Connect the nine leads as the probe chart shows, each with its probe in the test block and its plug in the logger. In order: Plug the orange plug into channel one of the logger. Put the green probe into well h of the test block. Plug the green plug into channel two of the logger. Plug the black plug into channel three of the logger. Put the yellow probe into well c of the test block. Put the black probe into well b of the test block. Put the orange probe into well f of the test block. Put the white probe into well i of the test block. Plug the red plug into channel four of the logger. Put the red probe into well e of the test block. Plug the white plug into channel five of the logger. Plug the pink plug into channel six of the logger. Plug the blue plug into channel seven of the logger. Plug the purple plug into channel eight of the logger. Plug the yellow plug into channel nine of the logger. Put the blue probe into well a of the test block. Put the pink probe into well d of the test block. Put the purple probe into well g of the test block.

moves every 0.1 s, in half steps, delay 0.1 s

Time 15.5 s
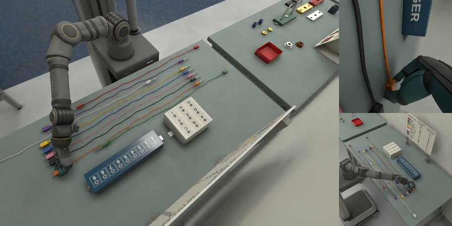C561 R413678285446570454565499424005t512527605i512554607m505537562e413618399

Rt502511496i503484495m500500498
R497510500t502518493i504477491m500500497
R496502501t503520491i505475489
R497492503t503520492i505474489m500500497
R498480504
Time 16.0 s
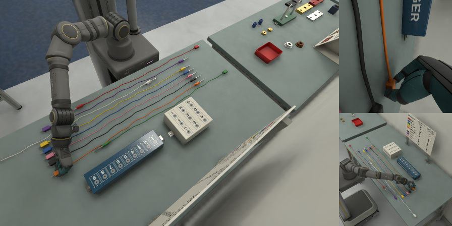C561 R413678285446570454565499424003t512529604i513552606m505537560e413618399

R504466504t502521492i504476490m500500497
R511448509t501516495i503482494
R514442512t501510497i502487496m500500497
R512452510t502511497i501487496
Rm500500498
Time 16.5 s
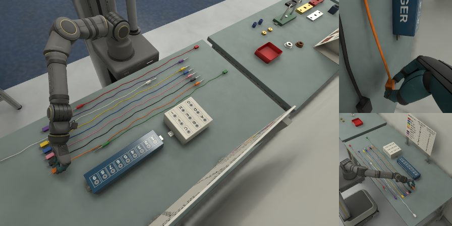C561 R414670286446571454564500424004t512528605i514552606m505537555e412613401

Rm500500498
hold
hold
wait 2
R504488504503502497500
R511474512504504493500
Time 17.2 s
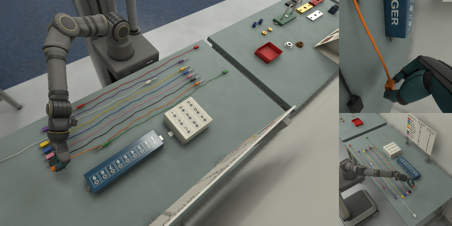C561 R415668287446571455564500424004t512527605i514552606m505537553e412612402

R521452519506506489500
R529438528509508486500
R536428530512508483500
R540424531513510482500
R544422533515510481500t502514496m500501499
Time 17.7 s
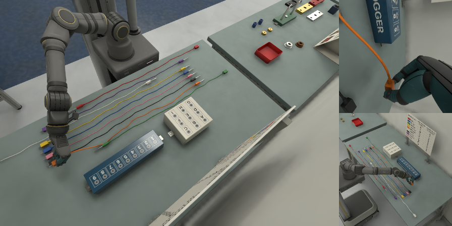C561 R419658291450577461561499421004t512527605i514552606m505537553e412606406

R547422536515512481500t502513496i501488496
R548424540515512478500i501487496
R549428541515512478500i501488496
R551434543516512477500t502513496i502487496
R551442543518514475500t502515495i502485495
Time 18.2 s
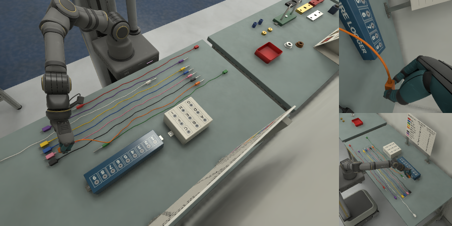C561 R429643300460587473554499416005t513527605i513552606m505538552e415599409

R551450543518516472500t502517494i503483494
R550460539515518469500t502515495i503485495
R550470533512520469500t502513496i502487496
R551478529510522469500t502512496
R556480525510522469500
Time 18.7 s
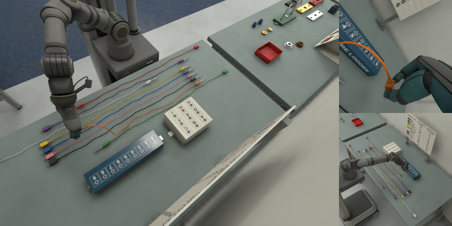C561 R440634308476596487543498410005t513528605i513552606m505538552e417595412

R560480523508524468500
R564482522508524468500i502488496
R566486521508524468500
R566488518507522469500
R567488517508522468500
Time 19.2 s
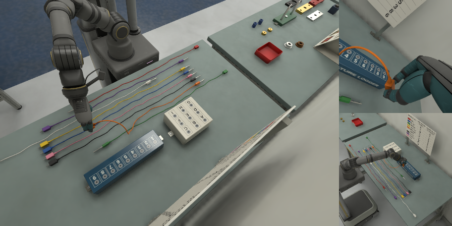C561 R453631313496600495527496404005t513528605i513552606m505538552e420592414

R567488514508522468500
R569490512508522468500
R568492508507522469500
R565494508507522469500t500514495i502485495
R562494505507524469500t501516495i503483494
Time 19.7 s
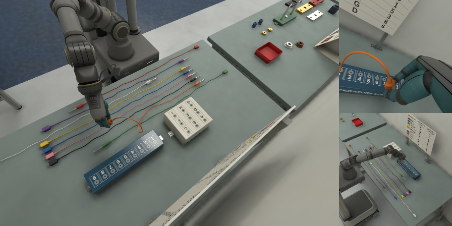C561 R467629316518598499510497401005t513528605i513552606m505538552e423590414

R559496505508524468500t501518494i503481493
R557498502504524469500t501512497i502487496
R559502502498524469500
R564510498494526470500
R568520497494526470500t501512496
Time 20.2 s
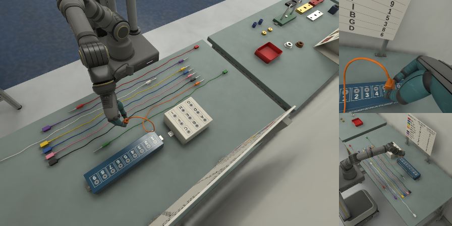C561 R480628317538592496493499400005t513528605i513552606m505538552e427587415

R571532494494526470500
R572542493493526471500
R567548492493526471500
R558552492493528471500t501514495i502485495
R550558492493528471500t501516494i503483494
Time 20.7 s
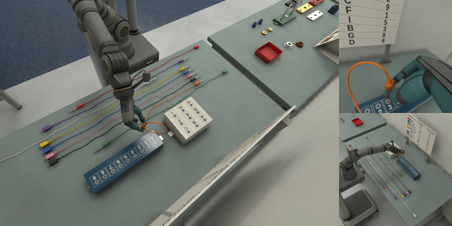C561 R495635315555582484474498403005t513528605i513552606m505538552e436584415

R541562492493526471500t501518493i503481493e579488500
R531568493494520476500t502520493i504479492e570496493
R520572495498514483500t502521492i504477491
R511570498499508490500t503519493i504479492e514516471
R507560499t502513496i502486495
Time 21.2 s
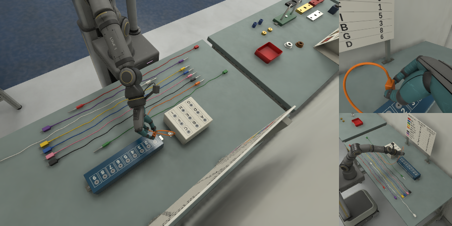C561 R502649313564572472460500408004t512528604i514551606m505538552e448583413

R504536499t502511497i501488496
hold
hold
hold
R499500499
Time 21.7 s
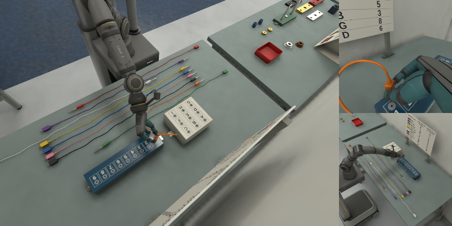C561 R503655313564571471459500409005t512527605i513552606m505538552e446586410

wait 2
R500504500e490506495
R501508501
R500516503
R500518503499500499500e474516483
R499522501
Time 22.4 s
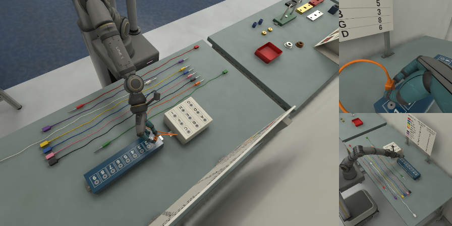C561 R503657313564571471459500409005t512527605i513552606m505538552e444587408

R499520501
R500516500e474518483
R501512501
hold
hold
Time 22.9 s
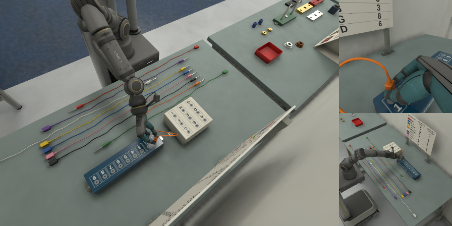C561 R503660314565570470459500409005t512527605i513552606m505538552e439590405

hold
hold
R499504499
R499508499e486512491
R499510499
R500510500t501514496i502487496
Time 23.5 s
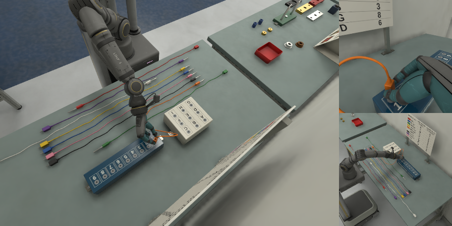C561 R503661314565570470459499409005t513527605i513551606m505538552e438592404

R500514500t500516495i502485495e481518488
R501514501t500518494i503483494
R500514500501500499500t500519493i504481493
Rt500520492i504479492
Rt500520491i502478490
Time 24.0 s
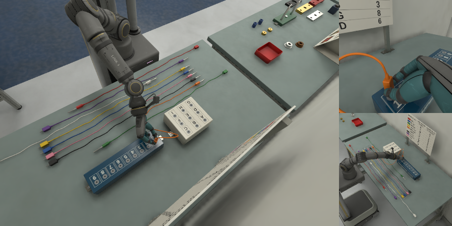C561 R503662314565570470459500409001t514530604i516550606m505538552e435594403

hold
hold
hold
hold
R501502499e494506497
R501500499
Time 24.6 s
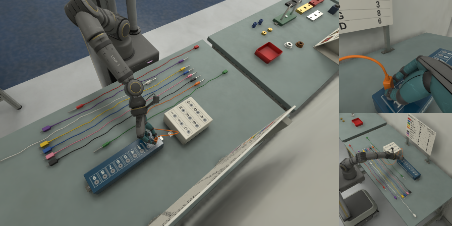C561 R503662314565570470459500409001t513530604i515550606m505538552e435594403

R500498500e489508497
R500496500t503520492
Rt504517494i501482492
Rt505515495i501483494
Rt504509497i499490496
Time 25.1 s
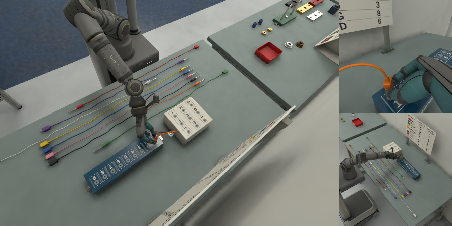C561 R503662314565570471459500409001t511530604i515550606m505538552e433595403

Rt504510497i499490497
hold
hold
hold
hold
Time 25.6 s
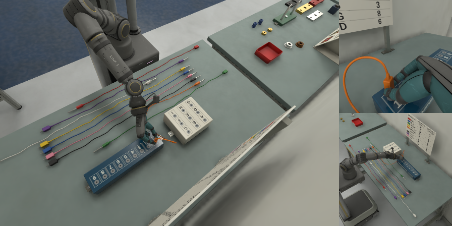C561 R503662314565570471459500409002t515530604i513551606m505538552e433595403

hold
Rt500510497i502489496
hold
hold
hold
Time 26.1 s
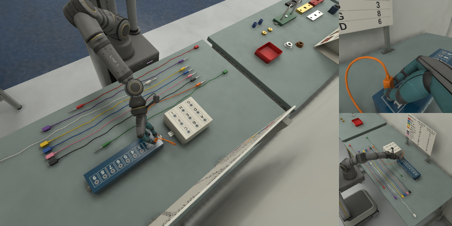C561 R503662314565570471459500409002t514529604i513550606m505538552e433595403

hold
R500502500e490508495
R500504500
R499506499e482518492
hold
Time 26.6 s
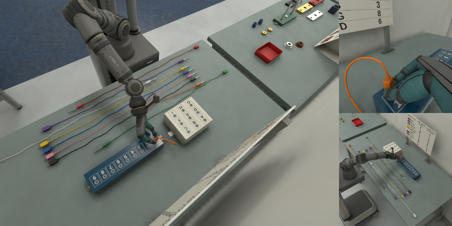C561 R503662314565570470459500409002t514529605i513550606m505538552e432596402

R499502499t499511497
hold
hold
hold
hold
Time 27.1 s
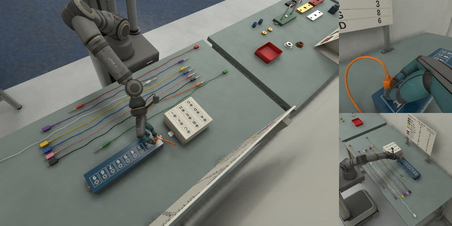C561 R502663314565570471459500409002t514529605i513550606m505538552e431597401

R500502500e490510495
R499504499
R499506499e483518491
R499506499t499512496i502489497
R501506499t498514495i502487496
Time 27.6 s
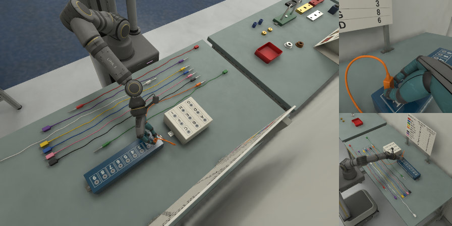C561 R502663314566570471459500409002t514529605i513550606m505538552e429599400

Rt499516494i503485495
Rt499517493i503482493
Rt499519492i503480492
Rt499521491i501479490
hold
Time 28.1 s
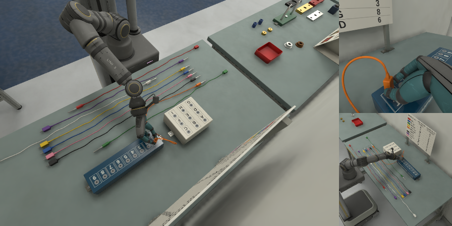C561 R502663314565570470459500409001t514530604i513550606m505538552e428600400

Ri504479491
hold
hold
hold
hold
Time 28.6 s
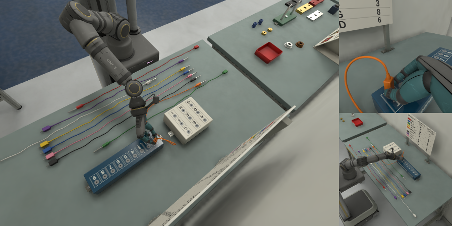C561 R502663314566570471459500409001t513529604i513549606m505538552e428600400

hold
R499504499
R497506497t501528487i505473487
Rt502529485i506472485
R499508496
R499510496t502529486
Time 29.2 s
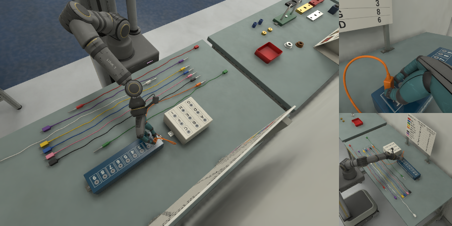C561 R502663314566569471459500409001t514530604i513549606m505538552e428600400

hold
R500510497
hold
hold
hold
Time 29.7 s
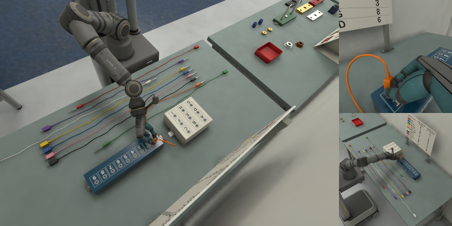C561 R502664314566569470459500409001t515530604i513549606m505538552e428600400

R500510500494502500500t499529486e485520492
R500508500486502499500
R500510503482500498500e465544486
R500508503480500499500
R501508501485500498500e469544488
R500508500
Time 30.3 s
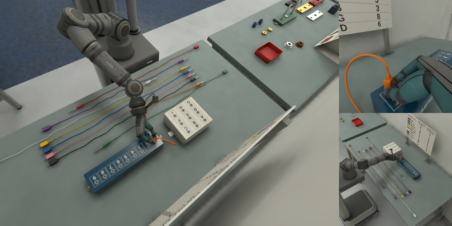C561 R502664314566566464459491409001t515530604i513549606m505538552e423607398

R501510499e481534491
hold
R500508497e489522494
Rt498529486
hold
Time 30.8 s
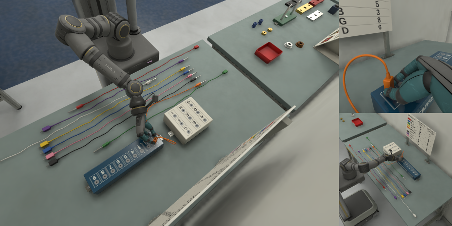C561 R502665315566564461459489410001t515530604i513549606m505538552e420611397

hold
hold
R500510497
R500512497
R500516497
R500518497
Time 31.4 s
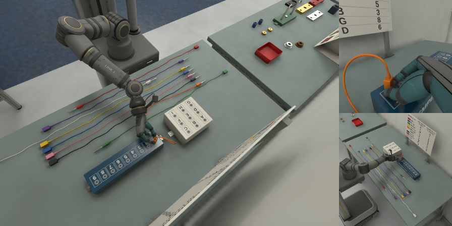C561 R502665315566564461459489410001t515530604i513549606m505538552e419612397

R500520497
hold
R500516497
hold
hold
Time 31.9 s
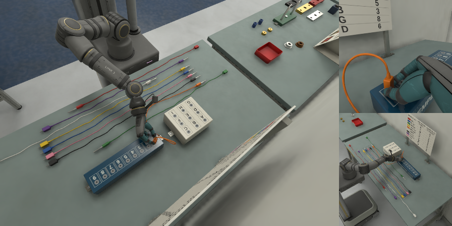C561 R502666315567564461459488410001t515530604i513549606m505538552e419613396

Rt496528485i506471484
hold
hold
R500508494
R499502496t497522491i504478490
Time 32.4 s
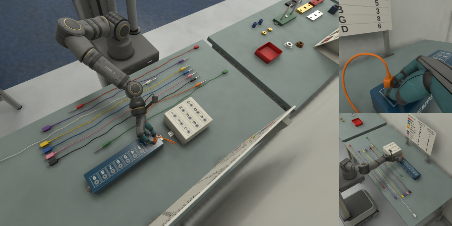C561 R502666315567564461459488410001t515530604i513549606m505538552e419613396

Rt498508498i501492498
Rt501500500i500501500
Rt500499500i500502500
Rt500499499
Rt499499500i500502500
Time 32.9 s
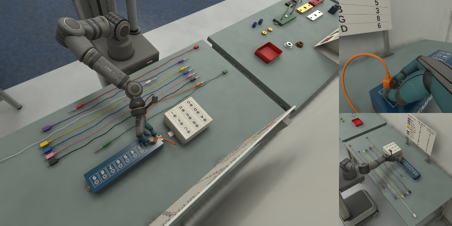C561 R502666314566564462458489410005t517527605i513551606m505538552e419613397

Rt498496500i499506500m500500501
Rt496494500m500500502
Rt495493500m500499506
Rt494493500m500497505
Rm500499506
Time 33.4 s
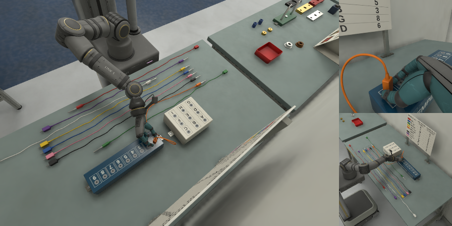C561 R502666314566564461458489410011t516523604i512557606m505537556e419613397

Rt493494500m500501503
R503502500m500501503
R503496500t492494501
R503490500t492494501m500500502
R503486497t492494501
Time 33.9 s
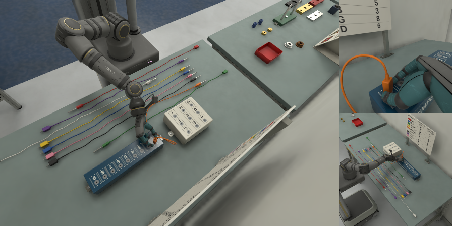C561 R502666314566564461458489410013t514521604i512557606m505536561e419612397

R504486496
R504488496
Rt500501500
Rt504504500
Rt505505500
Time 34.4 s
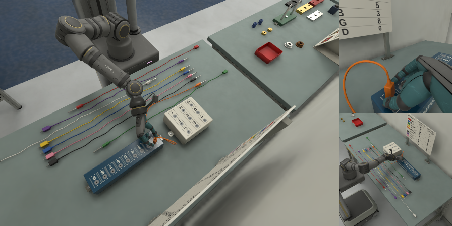C561 R502663314566564462459489410017t508517605i512557606m506537562e420611397

hold
hold
R501504501t501502499i500496499
R501506504t501507499i501491498m500500499
Rt500502500i500496500m500500501
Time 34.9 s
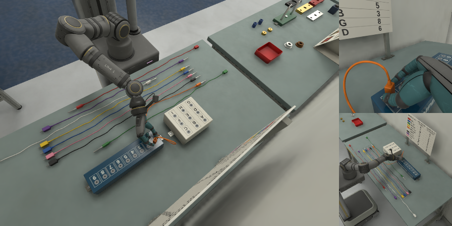C561 R502664314566564462459489410009t512523604i513553605m506537562e420611397

Ri500496500m500500501
R501502501t501504499i501496499
Rt501515496i502486495m500500498
Rt502524491i504478490m500500497
Rt502524490i504477489
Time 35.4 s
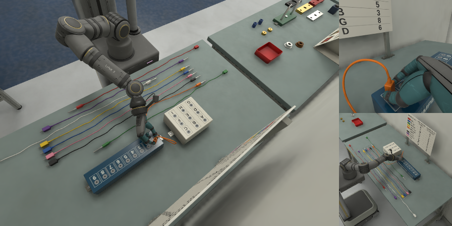C561 R503664314566564462458489410005t513526604i513550605m506537561e420611397

R501502499t503525490i505476488m500500497
R500506497
R500508497i504475488m500500497
R501512499i505476488
hold
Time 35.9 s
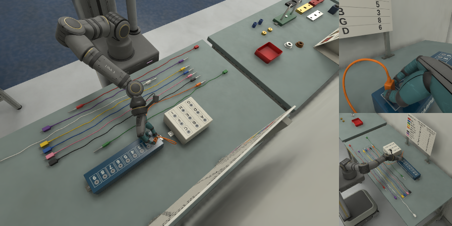C561 R503664314566564461459489410004t514527604i513550605m506537557e420612397

Rt501524490m500500497
hold
hold
R501504499m500501498
R501500499
R503496500
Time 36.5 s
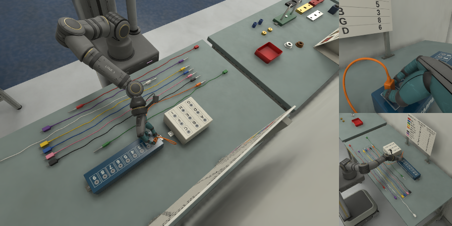C561 R503665314566564461458489410004t515527604i513550605m506537553e420612397

R501492501
hold
hold
hold
R500498500e504494502
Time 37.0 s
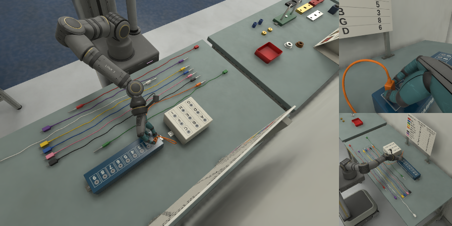C561 R503664314566565462458489410005t513527604i513550605m506538553e420612397

R500502500t502519493i504481492
Rt500507498i501493498
Rt500499500i500501500
Rt500499500i500501500
Rt500498500i500501500
Rt500498500i500502500
Rt500497500i500503500
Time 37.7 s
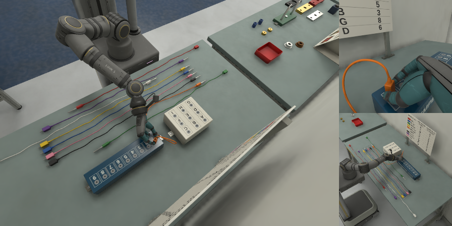C561 R503664314566564462458489410009t513524604i513553605m506538553e420611397

hold
Ri500502500m500499503
Rm500500505
Ri500501500m500500505
Ri500501500m500500504
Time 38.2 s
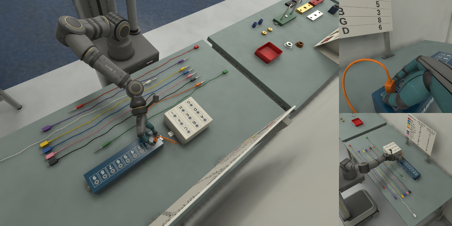C561 R503664314566564462459489410012t512522604i513556605m506537557e420611397

Rm499501503
Rm499500502
Rm500500502
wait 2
R493490504m500500501e488502505
R483480508501500501500e475502515
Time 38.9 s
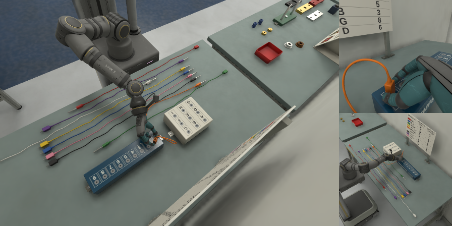C561 R503664314566564462459489410013t512522604i513557605m506537561e420611397

R467468517503496506500
R457462521504492513500m500499501
R453464522505486523500
R454470515506482530500
R457478510509480536500
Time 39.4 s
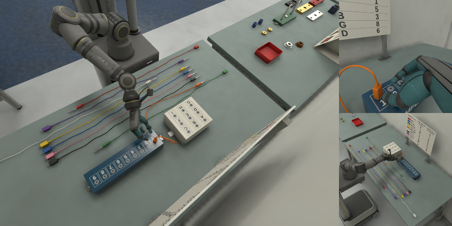C561 R494658318561572467465487407012t512522604i513557605m505536562e416603405

R462480506509478539500
R463482502509478539500
R465480500507476537500e544442536
R465482497507476537500
R463484496507476537500
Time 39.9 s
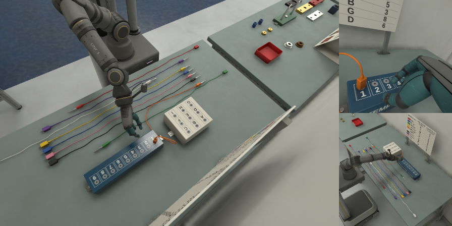C561 R486655319544587480484486402012t512522604i513557605m505536562e424590413

R465488495509478539500
R465492495510478540500
R466492496510476540500
R465492495509476539500
R466492493509476539500
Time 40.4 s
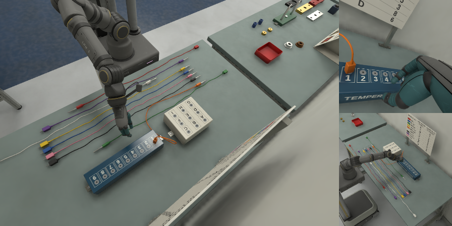C561 R478653319521597491503490401012t512522604i513557605m505536562e421593412

R469494493509476539500
R472496493509476539500
R473498495507478540500
R473498495501478540500
R473500498496478539500
